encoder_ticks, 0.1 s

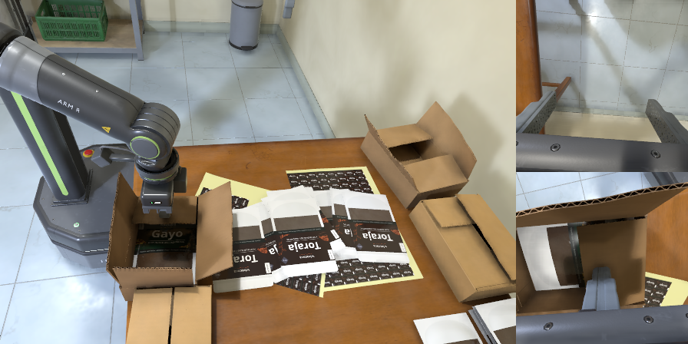R joints -11 43 69 49 -65 -12, 281 -570 92, 0 1 -100, 11 99 1, 0. L joints 60 -21 32 -5 -90 30, 605 -84 296, 0 0 -100, 0 100 0, 110. Torso joints 940. Camera 319 -962 648, 22 63 -74, 97 -20 12
1924,2541,2838,2604,1305,1911,0,2731,1808,2417,1996,1027,2393,110,940

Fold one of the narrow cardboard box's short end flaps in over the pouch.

1942,2525,2788,2596,1328,1882,0,2731,1807,2418,1996,1027,2393,110,940
